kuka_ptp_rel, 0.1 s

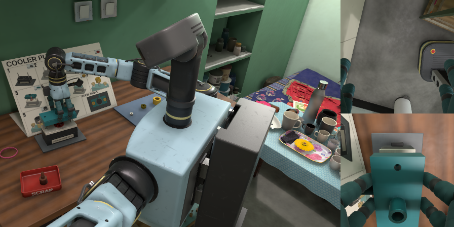R joints 82 26 -73 67 -103 100 66, 581 -165 120, 0 -1 -100, -89 46 0, 52, tips 19 -33 130, 19 35 131, -19 35 131, -19 -34 131. L joints 31 119 -27 112 -64 87 -83, 337 472 221, 0 0 -100, 0 -100 0, 112, tips 19 66 131, 19 -66 131, -19 -66 131, -19 66 131. Torso joints 637. Base. Camera -160 576 811, 32 -78 -55, -89 -44 11

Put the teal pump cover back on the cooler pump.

R: PTP_REL {A1 -0.11, A2 0.07, A3 -0.03, A4 0.07, A5 -0.03, A6 -0.11, A7 0.00}
R: GRIP(37.3)
